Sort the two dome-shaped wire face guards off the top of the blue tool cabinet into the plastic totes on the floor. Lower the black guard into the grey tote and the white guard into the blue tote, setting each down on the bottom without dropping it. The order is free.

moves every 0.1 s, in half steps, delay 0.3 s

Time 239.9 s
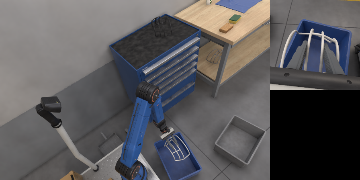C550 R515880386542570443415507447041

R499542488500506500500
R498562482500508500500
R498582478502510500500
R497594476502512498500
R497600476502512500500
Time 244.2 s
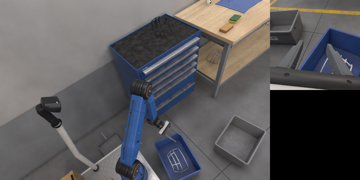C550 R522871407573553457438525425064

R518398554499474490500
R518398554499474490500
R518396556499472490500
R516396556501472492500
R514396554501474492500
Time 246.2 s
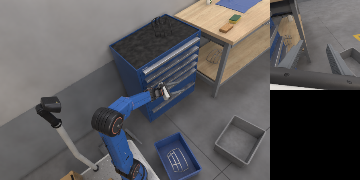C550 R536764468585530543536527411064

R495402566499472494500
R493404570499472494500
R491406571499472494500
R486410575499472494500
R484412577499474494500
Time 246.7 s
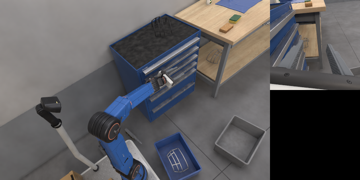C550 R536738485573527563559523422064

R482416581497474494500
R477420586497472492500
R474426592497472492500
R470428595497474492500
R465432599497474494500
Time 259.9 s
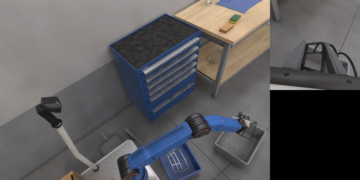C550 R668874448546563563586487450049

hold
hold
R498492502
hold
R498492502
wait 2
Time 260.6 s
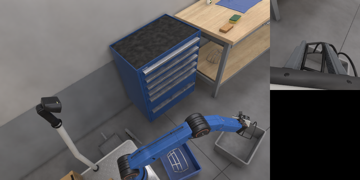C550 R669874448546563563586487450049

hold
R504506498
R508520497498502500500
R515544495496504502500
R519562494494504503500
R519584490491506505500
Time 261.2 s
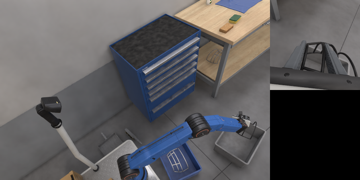C550 R669876448546563562586487450049

R518596484487508507500
R510604483481508506500
R504604482479508506500
R496602483481508504500
R492598483483506504500
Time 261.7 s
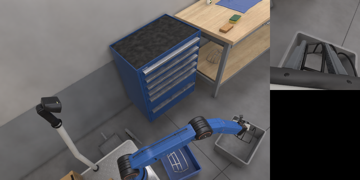C550 R674898445545571555584488447049

R493582489488504501500
R496564496494502499500
R498546498
R496532496
R493516489
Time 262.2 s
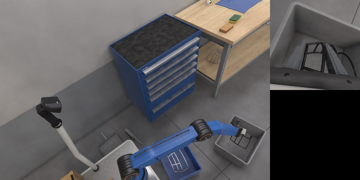C550 R673925442545579542582484445049

R486512480
R481510472
R479504470
R481500470
R481502472498500500490
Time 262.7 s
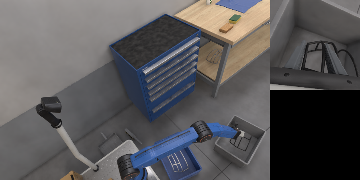C550 R672933439545579542581483444048

R481506474498500500490
R481512474498500500490
R483514474
R483516472
R487516474
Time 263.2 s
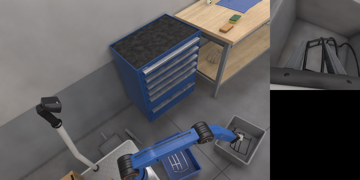C550 R667935432545578543582483445047

R489516475
R490512479
R492508481498500500490
R493504487
hold
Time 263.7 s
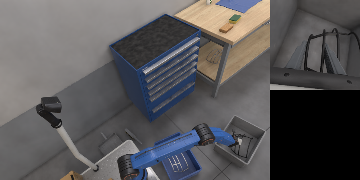C550 R664941425544579543582484445045

hold
hold
hold
hold
R498498498
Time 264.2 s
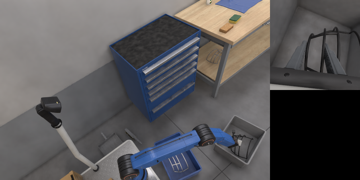C550 R663941424544579542582484445045

R500494500
R500490500500500500500
R500486502502500502500
R502484502503500506500
R504486502505500509500
R504490502509500511500
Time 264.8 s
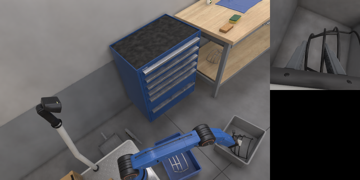C550 R663941423543579543582485445044

R502492502511500513500
R502492502510500515500
R504492502509500513500
R504494502509500513500
R502496502509500511500
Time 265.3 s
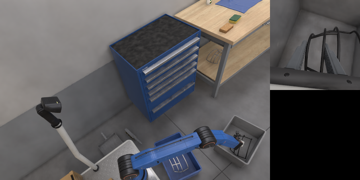C550 R663940424534580549583499444044

R500496500505500509500
R500496500503500506500
R500498502
R500500500502500500500
R500500500
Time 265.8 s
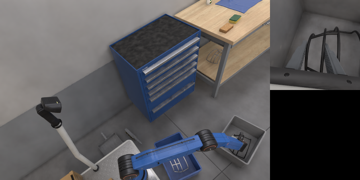C550 R663940425524580554582513444044

R500502500
hold
hold
R498504500500500500516
hold
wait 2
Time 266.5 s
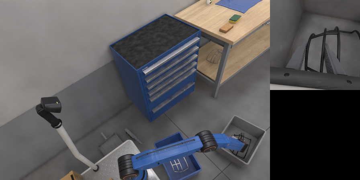C550 R663941425523580556582516445044

R502494502
hold
R500488498
R499476494
R497456488
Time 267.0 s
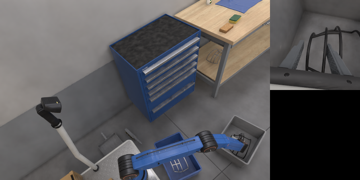C550 R663942425522580556582516445060

R496436479
R498416480
R497396486
R499386492498500500526
R500382496
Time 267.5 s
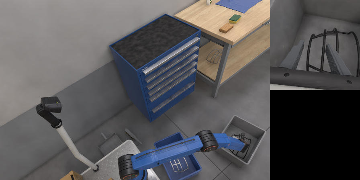C550 R663934422523580556582516445060

R500384502500498502540
R498384504500498502540
R498390504500500500540
R500400504500500500535
R500424504
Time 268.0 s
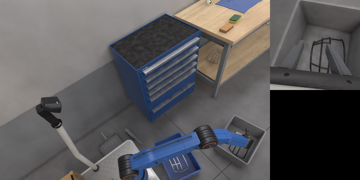C550 R663906421523580556582515445061

R500444504
R498466502
R500482500
hold
hold
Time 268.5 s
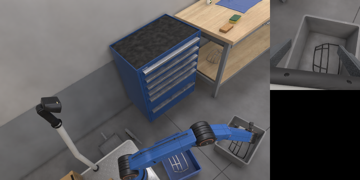C550 R663884421522580556582516445128

hold
hold
hold
hold
hold
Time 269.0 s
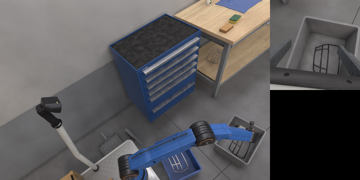C550 R663882421522580556582516445128

hold
hold
hold
hold
hold
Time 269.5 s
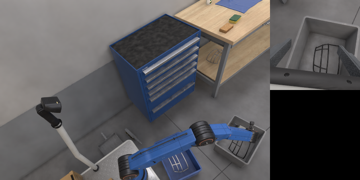C550 R663882421522580556582516445128

done
